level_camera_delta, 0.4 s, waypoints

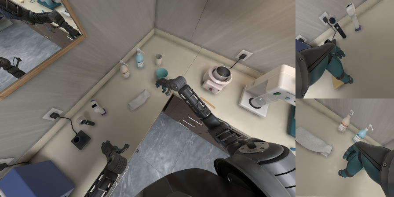R 104 706 382, 0 100 0, -65 0 76, 45, tips 15 17 125, 21 76 125, 4 77 125, -12 77 122. L -231 751 -40, 1 100 1, 89 0 -45, 82, tips 14 1 125, 21 -95 126, 3 -95 125, -12 -95 121. Base. Camera 1696, 0 92 39, 100 0 0

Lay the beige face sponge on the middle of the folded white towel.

R513492510500502500501t500500499r500500500 L478506442499486501500t500500500i500500500m500501501r500500500 B500500500
